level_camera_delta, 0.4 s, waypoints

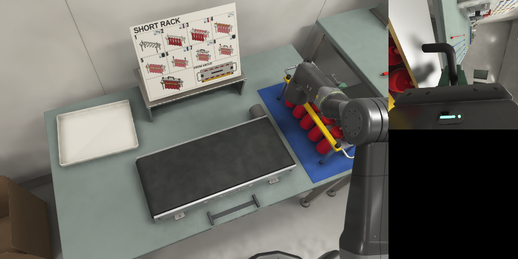R 562 829 664, 89 31 33, 29 -95 11, 16. Base. Camera 1082, 1 87 50, 100 -1 0

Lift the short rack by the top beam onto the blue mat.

R499499499500500501484 B500500500
